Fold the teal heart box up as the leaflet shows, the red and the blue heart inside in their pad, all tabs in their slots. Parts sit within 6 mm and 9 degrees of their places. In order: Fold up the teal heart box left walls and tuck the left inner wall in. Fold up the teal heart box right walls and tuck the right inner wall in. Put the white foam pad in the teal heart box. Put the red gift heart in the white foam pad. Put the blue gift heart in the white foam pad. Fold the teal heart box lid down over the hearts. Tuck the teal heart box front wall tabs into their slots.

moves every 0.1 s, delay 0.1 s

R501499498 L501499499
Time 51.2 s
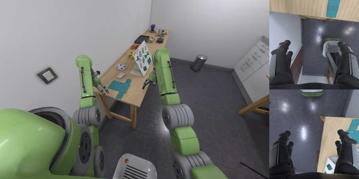C549 R531623357500600499405501530126t518426647i518574647m482574647r482426647e540588285 L427634357498600500595502469126t518574647i518426647m482426647r482574647e443598288 E517548

B501499502
B503495507
B507489515
B511484523
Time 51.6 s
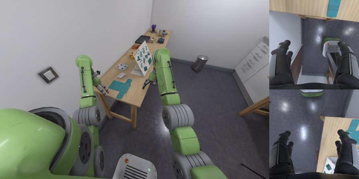C549 R532623357501600499405501530126t518426647i518574647m482574647r482426647e540588284 L428634358498600500595501469126t518574647i518426647m482426647r482574647e444598288 E517548

B515479529
B518474536
L501499499 B522469543
B525465549
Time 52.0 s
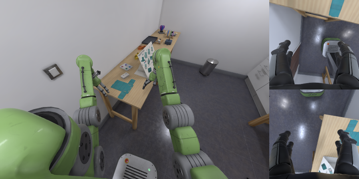C549 R532623357500600499405501530126t518426647i518574647m482574647r482426647e539588284 L428634358498600500595502469126t518574647i518426647m482426647r482574647e443598288 E517548

B528461555
B531458561
B534455566
B536452570
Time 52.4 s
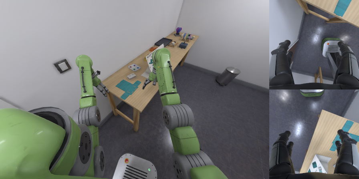C549 R532623357500600499405501530126t518426647i518574647m482574647r482426647e539588283 L427633358498600500595502469126t518574647i518426647m482426647r482574647e443598289 E517548

B538449573
B540447577
B542446579
B543444581
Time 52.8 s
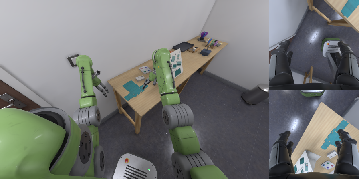C549 R531623357500600499405501530126t518426647i518574647m482574647r482426647e538588283 L427633358498600500595502469126t518574647i518426647m482426647r482574647e442598289 E517548

R500500500 B543443582
B544443584
B544444583
B543444582
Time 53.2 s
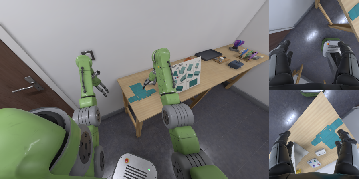C549 R531623357500600499405501530126t518426647i518574647m482574647r482426647e538588283 L427633358498600500595502469126t518574647i518426647m482426647r482574647e441598289 E517548

B542445580
B541446578
B539449575
B538451572
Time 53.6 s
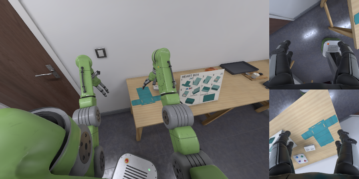C549 R531623357500600499405501530126t518426647i518574647m482574647r482426647e538588283 L427633358498600500595502469126t518574647i518426647m482426647r482574647e441598289 E517548

B536453568
B532456564
B529459559
B527463553
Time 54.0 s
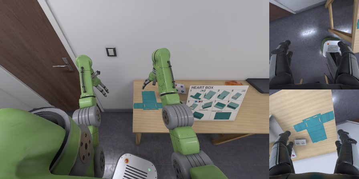C549 R531623357500600499405501530126t518426647i518574647m482574647r482426647e538588283 L427634357498600499595502469126t518574647i518426647m482426647r482574647e441598288 E517548

B524467546
B520472540
B517476534
B513481527
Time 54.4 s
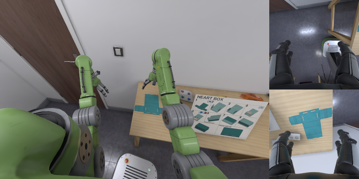C549 R531623357500600499405501530126t518426647i518574647m482574647r482426647e538588283 L427633357498600500595502469126t518574647i518426647m482426647r482574647e442598288 E517548

B509486519
B505492512
hold
hold
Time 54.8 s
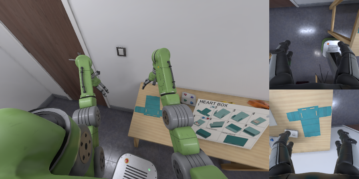C549 R531623356500600499405501530126t518426647i518574647m482574647r482426647e539588284 L427633357498600500595502469126t518574647i518426647m482426647r482574647e442598287 E517548

hold
hold
hold
hold
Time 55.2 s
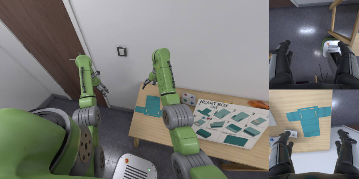C549 R531623357501600499405501530126t518426647i518574647m482574647r482426647e540588285 L427634358498600500595502469126t518574647i518426647m482426647r482574647e444598288 E517548

hold
hold
hold
hold
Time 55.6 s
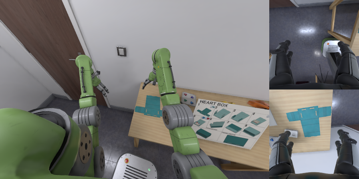C549 R531623357500600499405501530126t518426647i518574647m482574647r482426647e539588285 L427634357498600500595502469126t518574647i518426647m482426647r482574647e443598288 E517548

R501494499e500495502 L501494499e500495502
R502486499e500487502 L501485499e500487502
R501478498e500480501 L501478498e500480501
R501476497e500477501 L501476498e500477501
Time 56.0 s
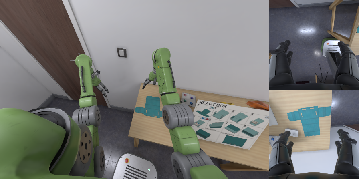C549 R531622357500600499405501530126t518426647i518574647m482574647r482426647e540589285 L427633357498600500595502469126t518574647i518426647m482426647r482574647e443598288 E517548

R501477498e500478501 L500477498e500478502
R501483498e500483502 L501482499e500483502
R500491499 L501491499
hold
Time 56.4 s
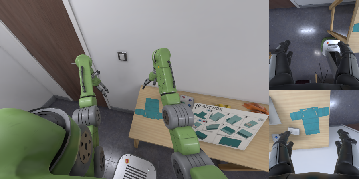C549 R532622357500600499405501530126t518426647i518574647m482574647r482426647e540588285 L427633358498600500595502469126t518574647i518426647m482426647r482574647e443598288 E517548

hold
hold
hold
R501499497 E499500
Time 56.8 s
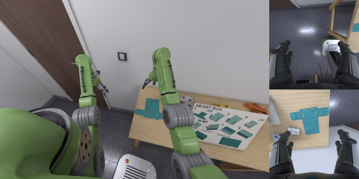C549 R531622357500600499405501530126t518426647i518574647m482574647r482426647e540588285 L427633357498600499595502469126t518574647i518426647m482426647r482574647e443597288 E517548

E486501
E460502
E434503
E423503
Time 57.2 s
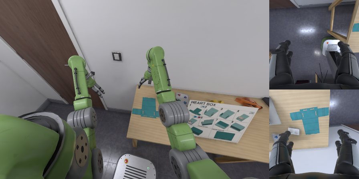C549 R519622359501600499402501521126t518426647i518574647m482574647r482426647e534588289 L415633351498600499598502478126t518574647i518426647m482426647r482574647e438597283 E512549

E436502
hold
hold
hold
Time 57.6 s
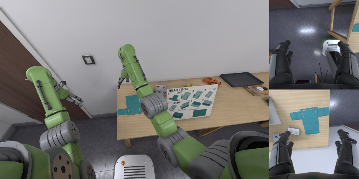C550 R485622361501600499400501496126t518426647i518574647m482574647r482426647e517587296 L386633326498600499600502504126t518574647i518426647m482426647r482574647e425597266 E497549

hold
hold
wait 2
R508512495502488503500t500505500i500495500m500495500r500505500 L510503500501515499500t500495500i500505500m500505500r500495500
R515524492505475506500t500510500i500490500m500490500r500510500 L518508502502531499500t500489500i500511500m500511500r500489500
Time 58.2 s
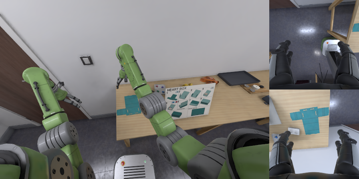C550 R483622361500600500400500493126t518426647i518574647m482574647r482426647e516587296 L386633325499600499600501502126t518574647i518426647m482426647r482574647e425597265 E497549

R519531490506469507500t500511500i500489500m500489500r500511500 L524511502502539499500t500488500i500512500m500512500r500488500
R520531489506467508500t500510500i500489500m500489500r500511500 L526510503502542498500t500490500i500511500m500511500r500489500
R519533489506467508500t500507500i500489500m500489500r500511500e522532480 L525512504502543498500t500494500i500511500m500511500r500489500e503504500
R518533489506467508500t500506500i500489500m500489500r500511500e512514489 L524512504502543497500t500495500i500511500m500511500r500489500e507509499
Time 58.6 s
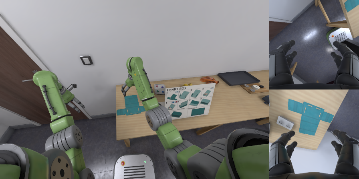C550 R491636357487599506415492447104t518440647i518560647m482560647r482440647e524604289 L395638326502600502583500445103t518560647i518440647m482440647r482559647e428602264 E497549

R518533489506466508500t500505500i500489500m500489500r500511500e511506490 L524512504502543497500t500495500i500511500m500511500r500489500e506511500
R518534489507466508500t500506500i500489500m500489500r500511500 L524512504502544497500t500494500i500504500m500504500r500496500e506508501
R518535489507467509500t500507500i500489500m500489500r500511500e511513489 L525512504501544497500t500493500i500504500m500504500r500496500e506505502
R519534490507467509500t500508500i500489500m500489500r500511500 L525512505501543497500t500492500i500504500m500504500r500496500e506504504
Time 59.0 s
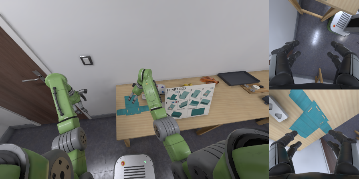C550 R498651352473596504454491412083t518447647i518546647m482546647r482454647e534612279 L405643328507600502531499405086t518553647i518451647m482451647r482549647e431605263 E497549

R519534491507467509500t500509500i500489500m500489500r500511500 L524511506501543497500t500499500i500507500m500507500r500493500e506502506
R518537490506468507500t500509500i500488500m500488500r500512500 L525513505500544497500t500489499i500523497m500523497r500477497e506502507
R515537492505473506500t500509500i500488500m500488500r500512500 L525512504499544497500t500499500i500501500m500501500r500499500e507501507
R512538494504480505500t500510500i500488500m500488500r500512500e504506500 L525512504499543497500t500497500i500501500m500501500r500499500e507501508
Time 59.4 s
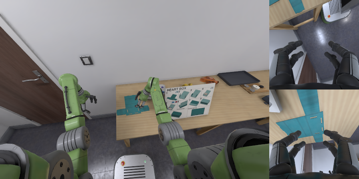C550 R505667349461592497502497400059t518458647i518533647m482533647r482467647e539617275 L415649330511599495466499406063t518544647i518465646m482465646r482535646e434607265 E497549

R507531497503489503500t500512500i500494500m500494500r500506500 L525511504499543498500t500502500i500489501m500489501r500511501e508501509
R503522498t500512500i500495500m500495500r500505500e501503501 L525511503498543498500e509501509
R501511498t500503499i500494498m500494498r500506498 L526511504498543498500
Rt500512496i500479493m500479493r500521493 L526511505498543498500
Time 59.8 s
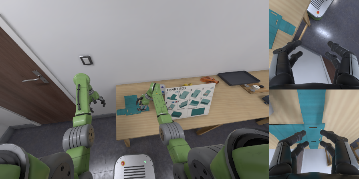C550 R507679347459591493517500401036t518472647i518524647m482524647r482476647e541620275 L425654332508599486415499447073t518545647i518456647m482456647r482544647e438607268 E497549

Rt500505500i500500499m500500499r500500499 L525512504497544499500
Rt500510498i500491497m500491497r500509497 L525512504498544500500
Rt500499501i500511503m500511503r500489503 L525512504498543500500e514505504
Rt500498501 L526512503497543500500e515503502
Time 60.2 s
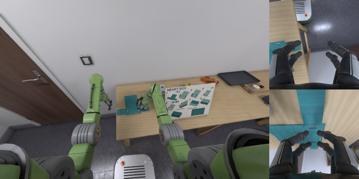C550 R507679347458591494516501401018t518480645i518514644m482514644r482486644e541622275 L435660335497598480401499511074t518545647i518455647m482455647r482545647e443610272 E497549

L526512503498543501500e515505500
Re500500501 L526512503498543501500e515507498
L525512503498544501500
Re500498502 L525514503498544501500e513515495
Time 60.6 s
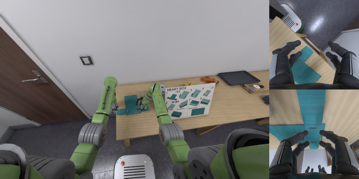C550 R507679347458591494516501401030t518477647i518523646m482523646r482477646e541622275 L447665338483597482428500570074t518545647i518455647m482455647r482545647e449612272 E497549

L524519502498543502500
L521524502498539502500
L513527501499525501500
L505526500500510500500
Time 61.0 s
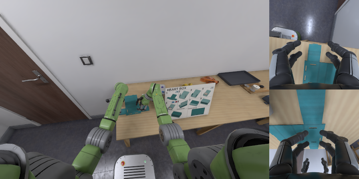C550 R507679347458591494516501401030t518477647i518523646m482523646r482477646e541621275 L457675341472596492480502598074t518545647i518455647m482455647r482545647e455620269 E497549

L500516499
hold
hold
hold
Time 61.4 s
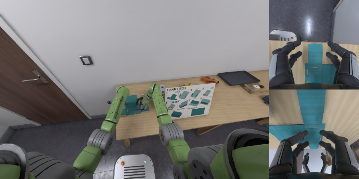C550 R507679347458591494516501401030t518477647i518523646m482523646r482477646e541621275 L457680341472596493484502599074t518545647i518455647m482455647r482545647e455624268 E497549

hold
hold
L500499499
hold
R500499498 L500499498
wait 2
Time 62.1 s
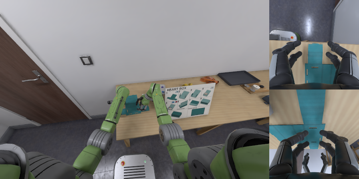C550 R507679347458591494516501401030t518477647i518523646m482523646r482477646e541621275 L457680340472596494484502599074t518545647i518455647m482455647r482545647e455624268 E497549

hold
R496508500 L497508502
R493516501500500499500 L495517504500499499500
R494517502 L495518503
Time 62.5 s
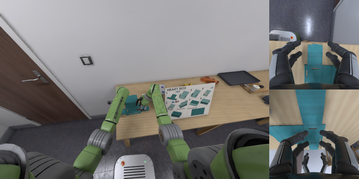C550 R506682348459591494516501401030t518477647i518523646m482523646r482477646e541623275 L456683341472596493484502599074t518545647i518455647m482455647r482545647e455625268 E497549

R496513501 L497514502
R498510499 L499510500
R500508498 L499508498
hold
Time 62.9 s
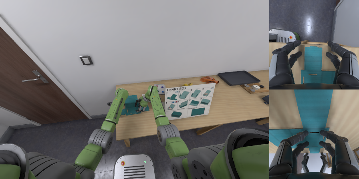C550 R505687348459591494516501401030t518478646i518524646m482523646r482477646e540629276 L455689342473596493483502599074t518545647i518455647m482455647r482545647e455627269 E497549

Ri500499501 L500502499
hold
R500505499 Lt500497500i500503500m500503500r500497500
R500505499499500500500 Lt500491500i500508500m500509500r500492500
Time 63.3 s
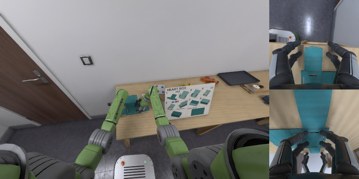C550 R505687349459591494516501401030t518477646i518523646m482523646r482477646e540630277 L455689343473596494483502599074t518545647i518455647m482455647r482545647e454627270 E497549

Re500509499 Lt500488500i500512500m500512500r500488500
Ri500500501e500509498 Lt500488500i500512500m500512500r500488500
Lt500488500i500512500m500512500r500488500
Lt500495500i500506500m500512500r500488500
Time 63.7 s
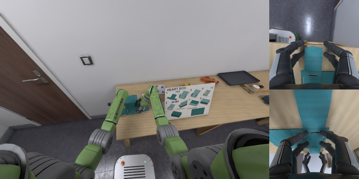C550 R505687349460591494516500401030t518477646i518523646m482523646r482477646e540631277 L455689343473596494483502599049t518532647i518467647m482464647r482536646e454627270 E497549

Lt500495500i500506500m500511500r500489500
Ri500500502 Lt500497500i500504500m500505500r500495500
Lm500505500r500495500
Lt500497499i500505499m500506499r500494499
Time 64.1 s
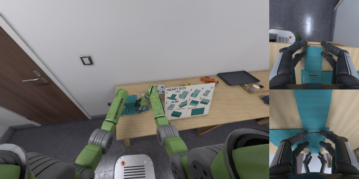C550 R505687349460591494516500401030t518477646i518523646m482523646r482477646e540631277 L455689343473596494483502599035t518525647i518474647m482469647r482529647e454627270 E497549

Lt500491497i500513496m500516496r500485496
Lt500486495i500521492m500525492r500476492
L500502499i500518493r500475492
L500498499t500508503i500490504m500507500r500495500
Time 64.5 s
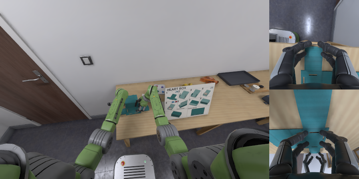C550 R505687349460591494516500401030t518477647i518523647m482523646r482477646e540631277 L455689343473596494483502599008t518514643i518490642m482469647r482529647e454627270 E497549

L500493499i500483506m500508499r500494499
L502486500m500509499r500493499
L505481500m500510499r500492499
L509479501m500511498r500491499
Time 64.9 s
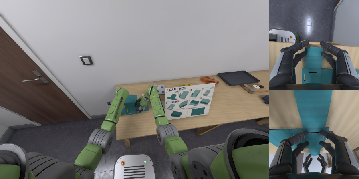C550 R505687349460591493516500401030t518477647i518523647m482523646r482477646e540631277 L456685342473596494483502599031t518524647i518477646m482470648r482529647e455626270 E497549

L512479502m500512498r500489498
Rt501499501 L515480503m500512497r500488498
L516484503500500500500m500513497r500487497
L513490502m500514496r500486497
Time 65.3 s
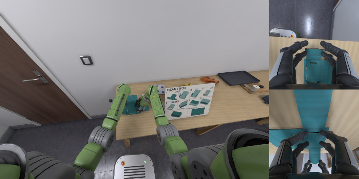C550 R505687349460591493516500401030t518477647i518523647m482523646r482477646e540631277 L461676343473596494483501599032t518524647i518476646m482471648r482530648e457622271 E497549

L507495501m500515496
L497502499r500485496
R500506498 L488510498m500516495r500484496
L484516497m500517495r500483495
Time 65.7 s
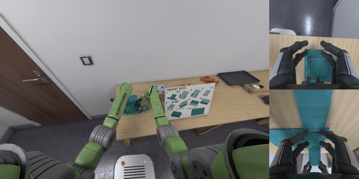C550 R505687349460591494516500401030t519477647i518523647m482523646r482477646e540631277 L462676344472596494483501599032t518524647i518476646m482471648r482529648e458621272 E497549

Ri500501500 L485518497m500518494r500482495
Rt500499500 L488518497m500519494r500481494
L492514498r500480494
L496508499m500504499r500495499
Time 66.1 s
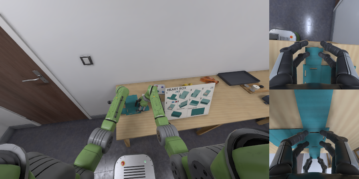C550 R505687349460591494516501401030t519478647i518523646m482523646r482477646e540631277 L456683342473596493483502599032t518524647i518476646m482484644r482516644e455625270 E497549

Lm500491503r500509503
Rt500498500i500500501 Lm500488504r500512504
hold
Lm500495501
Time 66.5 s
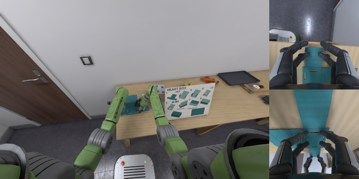C550 R505687349460591494516500401030t518477646i518523646m482523646r482477646e540631277 L456685342473596494483502599032t518524647i518476646m482479646r482521646e455626270 E497549

Lr500502500
Rt501500500i500499500m500498500r500501500 Lt500502500i500498500m500497500r500503500
Rt500505499i500493498m500493498r500507498 Lt500508500i500492500m500492500r500509500
Rt500509497i500487496m500487496r500513496 Lt500513500i500487500m500487500r500514500
Rt500511497i500484495m500486495r500514495 Lt500516500i500483500m500483500r500517500
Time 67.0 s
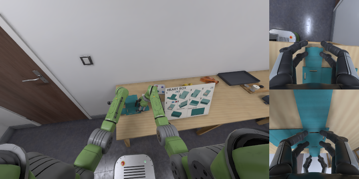C550 R505687349460591494516500401030t519477646i518523646m482521646r482478646e540631277 L456685343473596494483502599037t518527647i518474646m482473647r482526647e455626270 E497549

Rt500507499i500491498m500492498r500508498 Lt500514500i500485500m500485500r500515500
Rt500493503i500511504m500511504r500489504 Lr500510500
Rt500488505
Rt501487504
